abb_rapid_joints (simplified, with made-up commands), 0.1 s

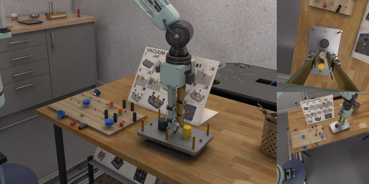R joints -22 67 68 0 45 -162, 936 375 100, 0 0 -100, -8 100 0, 35. Torso joints 252. Base. Camera 1532 -523 650, -61 70 -37, 75 66 0
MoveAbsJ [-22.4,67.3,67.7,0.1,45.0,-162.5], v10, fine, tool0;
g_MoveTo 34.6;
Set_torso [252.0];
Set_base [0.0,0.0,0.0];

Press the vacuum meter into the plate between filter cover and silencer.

MoveAbsJ [-22.4,67.5,67.6,0.1,44.9,-162.5], v20, fine, tool0;
g_MoveTo 24.1;
Set_base [0.0,-0.1,0.0];
